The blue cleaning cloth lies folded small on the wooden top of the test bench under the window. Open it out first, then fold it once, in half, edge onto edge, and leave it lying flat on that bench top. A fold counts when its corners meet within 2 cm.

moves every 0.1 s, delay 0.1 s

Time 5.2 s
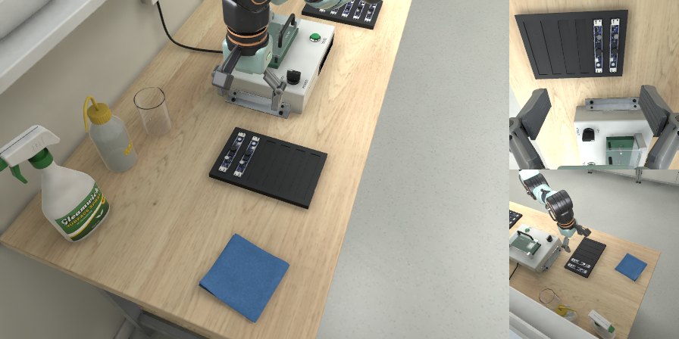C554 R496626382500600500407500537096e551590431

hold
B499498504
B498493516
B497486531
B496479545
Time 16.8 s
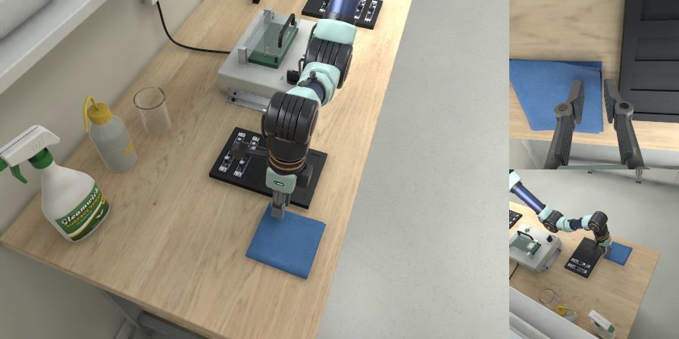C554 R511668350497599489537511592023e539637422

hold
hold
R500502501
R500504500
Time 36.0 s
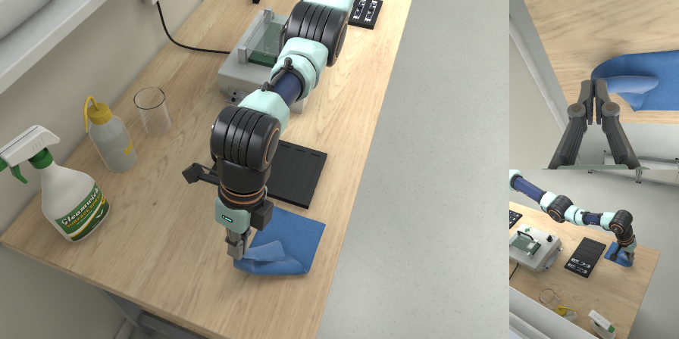C554 R490649315490596475556526578001e526603399

R493509483489514500500
R493510482489514499500
R493512482488514499500
R492514483487513499500
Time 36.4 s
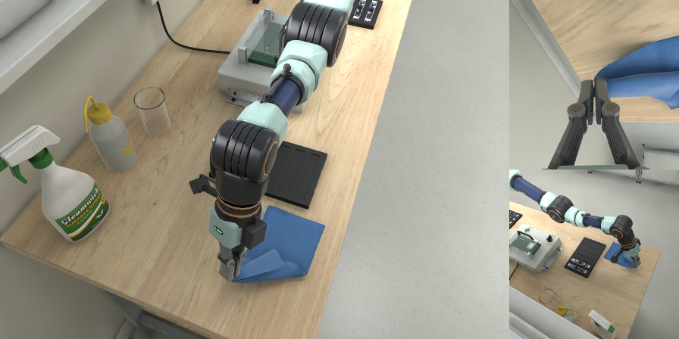C554 R486654308485592463572536560001e526603399

R493519484487512499500
R494523484486512499500
R495524487487509500500
R497524493489505501500
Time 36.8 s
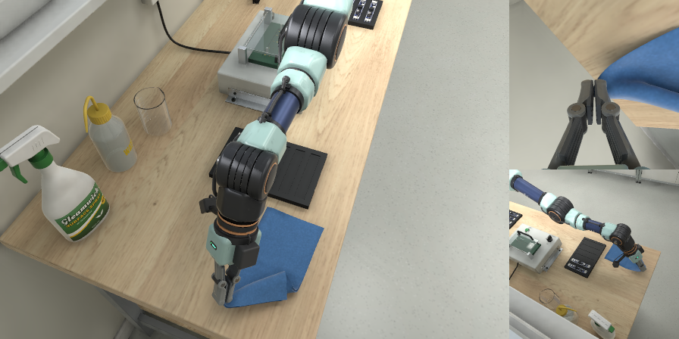C554 R484662302480585451581543541001e526605400

R498519497492503501500
R500509499
R500502499499500501500
R500500499
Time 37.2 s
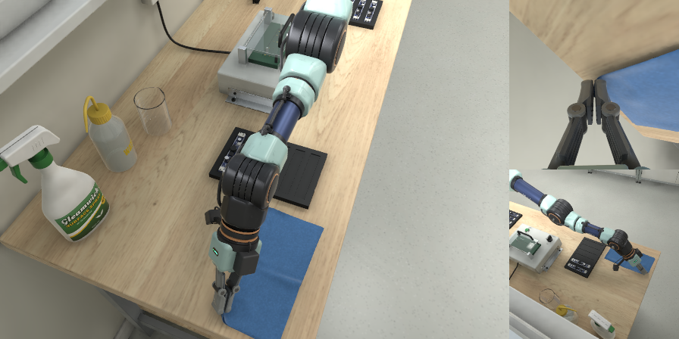C554 R483668300477580444582547534001e527609402

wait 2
R500499500500500500517
R500499500
hold
R500498500
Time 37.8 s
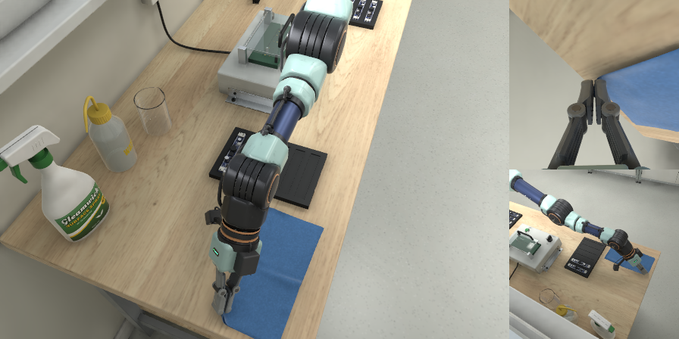C554 R484668300477580444581547534001e527609402

R503489504
R507482508501498501500
R509488508502492503500
R507495504504487505500
